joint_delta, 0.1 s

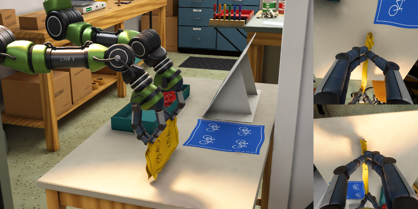R joints -16 14 77 -11 -52 -163, 612 -91 130, 2 0 -100, -100 -4 -2, 0, tips 0 -8 146, 12 5 147, -12 4 147. L joints -16 14 77 -13 -52 -159, 611 91 130, 2 0 -100, 100 0 2, 0, tips 0 9 145, 12 -3 146, -12 -2 147. Torso joints 795. Base. Camera 1006 -1127 621, -32 89 -34, 94 33 -1

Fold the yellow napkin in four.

R489442547489535505500t500509496i500494497m500492497 L486442545474533530501t500493497i500504498m500507497 B500500500
